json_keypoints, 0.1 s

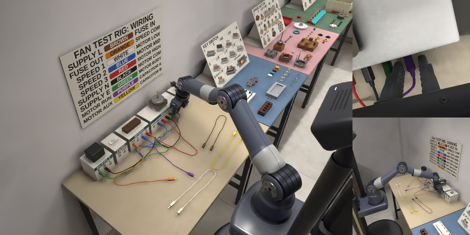R 715 -211 852, 28 0 -96, 0 -100 0, 23. Base. Camera -7 726 1906, 45 -58 -68, -79 -61 0
{"arm": {"points": [682.4, -210.9, 967.7, 715.5, -189.3, 852.4, 715.4, -232.5, 852.3]}, "base": [0.0, 0.0, 0.000]}

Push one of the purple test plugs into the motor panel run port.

{"arm": {"points": [682.3, -211.0, 967.8, 715.0, -187.1, 852.3, 714.8, -234.8, 852.3]}, "base": [0.1, 0.0, 0.000]}
